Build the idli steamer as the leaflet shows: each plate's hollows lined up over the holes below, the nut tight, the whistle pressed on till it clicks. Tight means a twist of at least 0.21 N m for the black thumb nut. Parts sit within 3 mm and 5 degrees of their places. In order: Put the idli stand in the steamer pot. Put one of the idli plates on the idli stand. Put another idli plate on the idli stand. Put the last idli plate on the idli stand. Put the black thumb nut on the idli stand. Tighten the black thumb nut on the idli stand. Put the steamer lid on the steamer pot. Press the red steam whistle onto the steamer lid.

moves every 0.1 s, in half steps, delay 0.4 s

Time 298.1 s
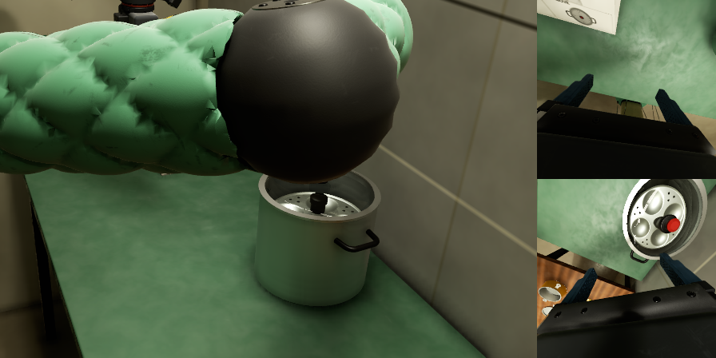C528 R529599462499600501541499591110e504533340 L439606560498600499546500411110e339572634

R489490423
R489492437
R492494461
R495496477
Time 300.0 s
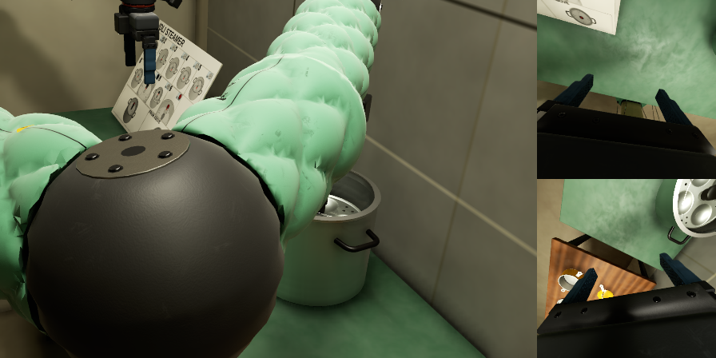C528 R524596429498600501541500591110e487544307 L439606560498600499546500411110e340572634

hold
hold
hold
hold
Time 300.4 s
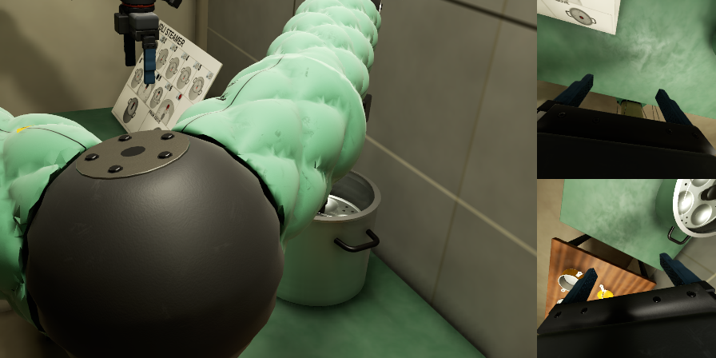C528 R524596429498600501541500591110e487544307 L439606560498600499546500411110e340572634

hold
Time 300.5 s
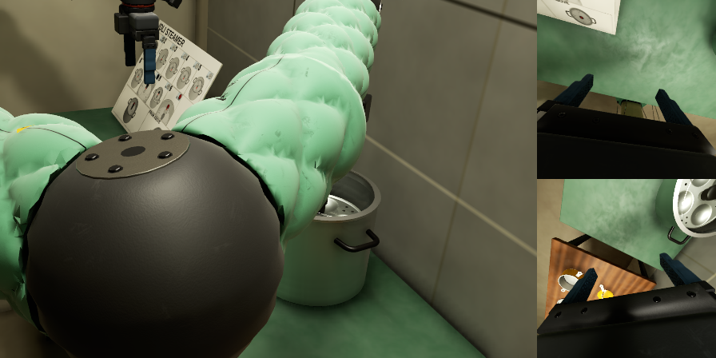C528 R524596429498600501541500591110e487544307 L439606560498600499546500411110e340572634

hold
hold
hold
hold
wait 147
done
